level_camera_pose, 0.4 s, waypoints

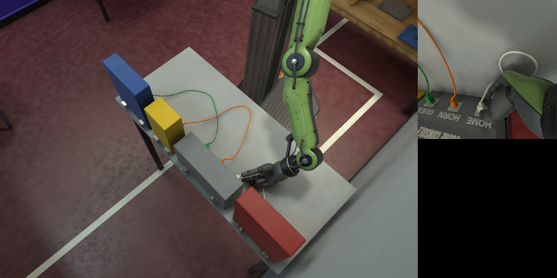R 93 980 331, -99 8 -14, 9 99 -5, 16, tips 15 25 125, 15 69 125, 6 44 73, -10 40 66. Camera 1029, -3 90 44, 100 3 0
R523745333401508486509599495016t500500500i500500500m500500500r500500500

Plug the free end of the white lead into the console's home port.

R533740335401509486510599495016i500499501m500500501
